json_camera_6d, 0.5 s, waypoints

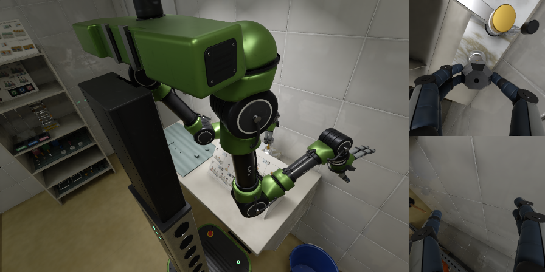R 611 117 782, 88 16 45, 33 -88 -34, 126, tips 0 -75 146, 12 74 147, -12 74 147. L 382 18 1151, 12 78 62, 43 -60 67, 47, tips 0 32 145, 12 -32 146, -12 -32 147. Base. Camera 939, -12 -78 -61
{"right": {"position": [0.611, 0.117, 0.782], "rotation": [-0.345, -0.445, 0.827, 0.329, -0.882, -0.337], "gripper": 0.126, "thumb": [0.000, -0.075, 0.146], "index": [0.012, 0.074, 0.147], "middle": [-0.012, 0.074, 0.147]}, "left": {"position": [0.382, 0.018, 1.151], "rotation": [-0.894, -0.183, 0.410, 0.432, -0.601, 0.673], "gripper": 0.047, "thumb": [0.000, 0.032, 0.145], "index": [0.012, -0.032, 0.146], "middle": [-0.012, -0.032, 0.147]}, "base": [0.000, 0.000, 0.000]}

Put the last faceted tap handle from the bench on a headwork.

{"right": {"position": [0.611, 0.117, 0.782], "rotation": [-0.344, -0.444, 0.827, 0.329, -0.882, -0.337], "gripper": 0.126, "thumb": [0.000, -0.075, 0.146], "index": [0.012, 0.074, 0.147], "middle": [-0.012, 0.074, 0.147]}, "left": {"position": [0.382, 0.026, 1.157], "rotation": [-0.894, -0.183, 0.410, 0.432, -0.601, 0.672], "gripper": 0.032, "thumb": [0.000, 0.021, 0.142], "index": [0.012, -0.023, 0.145], "middle": [-0.012, -0.023, 0.145]}, "base": [0.000, 0.000, 0.000]}
